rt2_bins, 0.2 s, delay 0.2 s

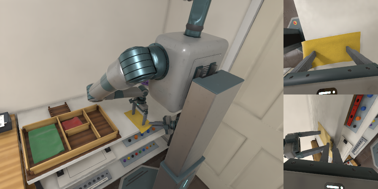R 259 -110 5, 79 42 -45, -50 0 -87, 13. L 365 -68 3, 0 0 -100, 100 -1 0, 127. Base. Camera -319 550 855, 62 -56 -56, -60 -79 12

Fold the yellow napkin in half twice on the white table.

0 127 128 128 128 128 128 244 128 128 128 128 128 128 2 128 128 128
